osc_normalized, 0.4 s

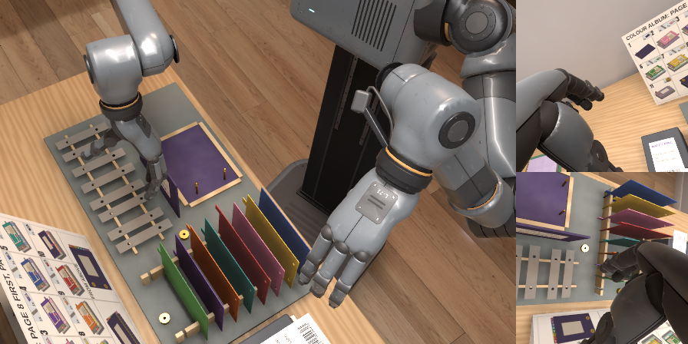R 574 -149 235, 50 -26 -83, -46 73 -50, 96, tips 17 -13 122, 29 106 123, 6 107 125, -18 107 121. L 547 260 415, 0 0 -100, -100 0 0, 96, tips 17 13 122, 29 -106 123, 6 -107 125, -18 -107 121. Camera 903 357 1091, -47 -31 -83, -63 77 6

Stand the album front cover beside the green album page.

[-0.288, -0.116, 0.062, -0.055, 0.420, 0.390, -1.00, 0.000, 0.000, 0.000, 0.000, 0.000, 0.000, 0.000, 0.000, 0.000, 0.000, 0.000, 0.000, 0.000, 0.000, 0.000, 0.000, 0.000, 0.000, -1.00, 0.000, 0.000, 0.000, 0.000, 0.000, 0.000, 0.000, 0.000, 0.000, 0.000, 0.000, 0.000]
